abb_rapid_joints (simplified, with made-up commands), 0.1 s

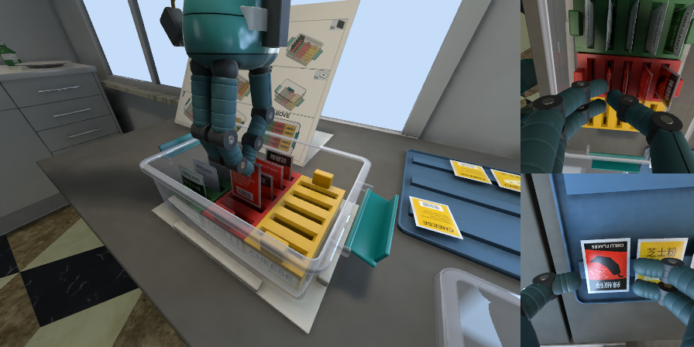R joints 92 71 -110 73 -67 61 123, 512 -434 23, 0 0 -100, 34 94 0, 47, tips 0 -33 130, 12 31 131, -12 31 131. L joints 99 52 -87 116 -82 76 64, 364 89 103, -4 0 -100, 94 -33 -4, 0, tips 0 7 146, 12 -7 147, -12 -8 147. Torso joints 486. Base. Head 15 35. Camera 193 23 210, 79 21 -58, 26 -97 0
T_ROB_R: MoveAbsJ [91.8,70.7,-109.9,73.2,-67.5,61.2,123.2], v10, fine, tool0;
T_ROB_R: g_MoveTo 46.9;
T_ROB_R: Set_thumb [0.0,-32.6,129.5];
T_ROB_R: Set_index [11.5,31.5,130.6];
T_ROB_R: Set_middle [-11.5,31.5,130.5];
T_ROB_L: MoveAbsJ [99.3,51.6,-87.4,116.0,-81.9,76.2,63.9], v10, fine, tool0;
T_ROB_L: g_MoveTo 0.0;
T_ROB_L: Set_thumb [0.0,7.3,145.7];
T_ROB_L: Set_index [11.5,-7.2,146.9];
T_ROB_L: Set_middle [-11.5,-8.1,146.5];
Set_torso [486.4];
Set_base [0.0,0.0,0.0];
Set_head [15.1,35.4];

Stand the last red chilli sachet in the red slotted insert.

T_ROB_R: MoveAbsJ [90.5,69.9,-109.8,72.5,-67.6,60.0,123.1], v80, fine, tool0;
T_ROB_R: g_MoveTo 47.1;
T_ROB_R: Set_thumb [0.0,-32.7,129.6];
T_ROB_R: Set_index [11.5,31.3,130.5];
T_ROB_R: Set_middle [-11.5,31.2,130.5];
T_ROB_L: MoveAbsJ [97.9,51.2,-88.2,115.9,-83.7,75.1,64.1], v100, fine, tool0;
T_ROB_L: Set_thumb [0.0,-2.9,140.4];
T_ROB_L: Set_index [11.5,1.1,143.2];
T_ROB_L: Set_middle [-11.5,-1.5,143.3];
Set_head [15.2,35.3];
